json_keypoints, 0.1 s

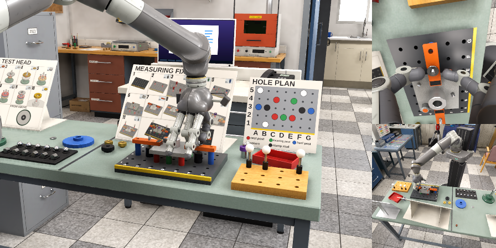R 721 -34 59, 3 -4 -100, -93 -37 -1, 32, tips 0 -29 158, 30 121 160, 0 26 160, -30 121 160. Base. Camera -62 -912 440, 62 74 -26, 77 -64 1
{"arm": {"points": [717.5, -29.1, 178.6, 744.8, -24.1, 59.0, 696.7, -43.6, 58.4], "thumb": [0.0, -29.2, 158.0], "index": [30.3, 121.0, 160.1], "middle": [0.0, 26.0, 160.3], "ring": [-30.3, 120.8, 160.2]}, "base": [0.0, 0.0, 0.000]}

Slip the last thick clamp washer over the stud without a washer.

{"arm": {"points": [717.5, -29.0, 179.5, 744.9, -24.1, 59.9, 696.8, -43.5, 59.3], "thumb": [0.0, -29.3, 158.1], "index": [30.3, 123.6, 157.8], "middle": [0.0, 25.7, 160.2], "ring": [-30.3, 123.7, 157.8]}, "base": [-0.2, 0.0, 0.000]}
